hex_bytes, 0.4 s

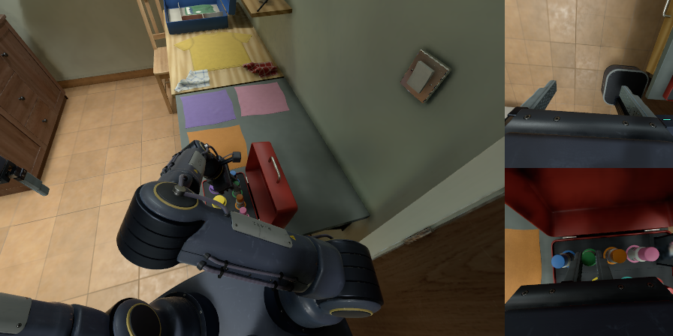R -57 662 388, 44 89 12, 27 0 -96, 21. L -558 459 239, 0 100 0, 97 0 26, 110. Base. Head -15 55. Camera 1532, 0 82 57, 100 0 0

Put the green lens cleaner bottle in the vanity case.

7B87FF869800800800FFF800800800800800800000800800800800800
